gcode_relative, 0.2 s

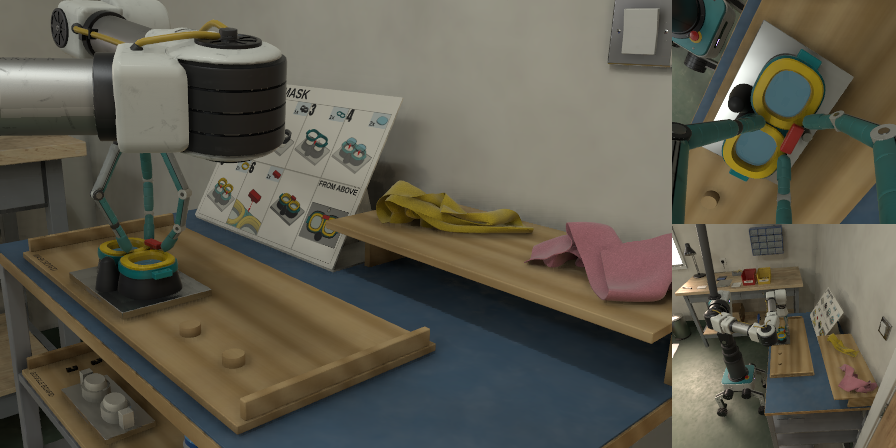R 468 -28 80, -2 0 -100, 100 3 -2, 46, tips 0 -29 199, 25 15 199, -26 15 199. Base. Camera 89 -921 380, 60 75 -28, 78 -63 1

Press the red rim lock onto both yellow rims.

G91 G1 X0.0 Y0.0 Z1.1 A0.0 B0.0 C0.0 S46.3
